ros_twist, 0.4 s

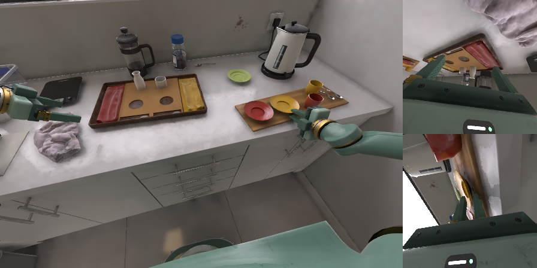R 508 -474 35, 92 -4 -40, -40 2 -92, 17. L 592 334 131, 44 -47 -77, 73 68 0, 109. Base. Head -12 52. Camera 165 -16 454, 60 -13 -79, -21 -98 0

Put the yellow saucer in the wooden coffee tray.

right_twist: {linear: {x: 0.007, y: -0.001, z: -0.003}, angular: {x: 0.00, y: 0.00, z: 0.00}}
right_gripper: {position: 0.017}
left_twist: {linear: {x: 0.000, y: 0.000, z: 0.000}, angular: {x: 0.00, y: 0.00, z: 0.00}}
left_gripper: {position: 0.109}
cmd_vel: {linear: {x: 0.000, y: 0.000}, angular: {z: 0.000}}
head: {pan: 0.00, tilt: 0.00}
